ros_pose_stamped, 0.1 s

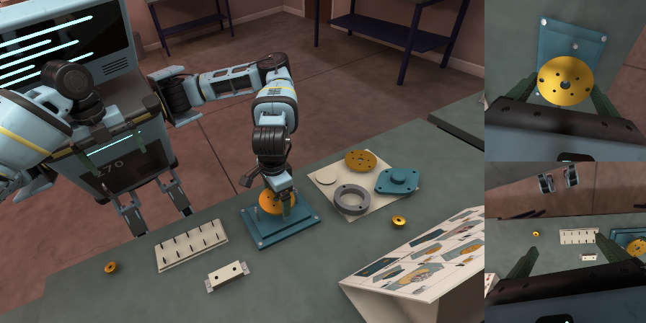R 299 7 298, 0 0 -100, 0 100 0, 110. L 506 317 92, 0 0 -100, -98 18 0, 99. Base. Camera 907 61 676, -68 30 -67, 53 83 -16
right_pose: {position: {x: 0.2992, y: 0.0068, z: 0.2979}, orientation: {x: 0.000, y: 1.000, z: 0.000, w: 0.000}}
right_gripper: {position: 0.1100}
left_pose: {position: {x: 0.5061, y: 0.3171, z: 0.0918}, orientation: {x: 0.642, y: -0.767, z: 0.000, w: 0.000}}
left_gripper: {position: 0.0987}
base: {forward: 0.0000, left: 0.0000, turn_left: 0.000}

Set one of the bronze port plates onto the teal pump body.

right_pose: {position: {x: 0.2989, y: 0.0066, z: 0.2979}, orientation: {x: 0.000, y: 1.000, z: 0.000, w: 0.000}}
left_gripper: {position: 0.0886}
